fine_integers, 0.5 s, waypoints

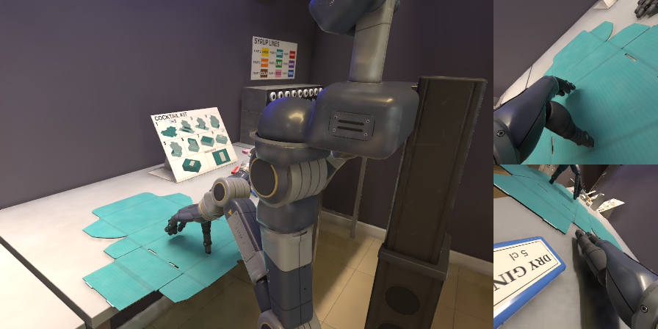R 529 -251 837, 2 33 -94, 8 94 33, 31, tips 55 104 74, 27 145 95, 4 154 102, -17 145 97, -40 122 85. L 400 103 902, 15 -1 -99, -99 5 -15, 96, tips 15 12 123, 21 -106 124, 4 -107 125, -13 -107 122, -28 -104 102. Base. Camera -129 650 1368, 52 -79 -31, -83 -56 4
52947,-25138,83697,1295,30838,5244,3077,5534,10368,7436,2677,14525,9510,421,15364,10186,-1729,14501,9731,-3984,12233,8517,39992,10346,90210,-20880,21953,-1703,9600,1530,1243,12286,2111,-10567,12423,372,-10660,12541,-1256,-10691,12154,-2816,-10437,10222,0,0,0

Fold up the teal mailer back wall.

52958,-25136,83701,1295,30839,5239,3048,5470,10397,7442,2672,14545,9513,446,15331,10219,-1735,14502,9728,-3981,12235,8513,39761,10342,90322,-20346,21446,-2699,9600,1535,1151,12331,2112,-10565,12424,376,-10657,12546,-1257,-10691,12154,-2816,-10436,10223,-10,-7,1
